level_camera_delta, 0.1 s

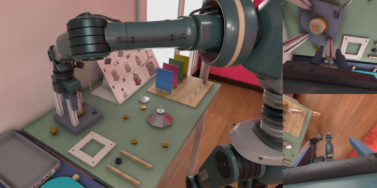R 580 231 910, 0 100 0, 99 0 15, 110. L -267 493 665, 0 100 0, 78 0 -63, 36. Base. Camera 614, 0 55 83, 100 0 0

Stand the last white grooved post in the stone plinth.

R500500500 L500498500 B500500500
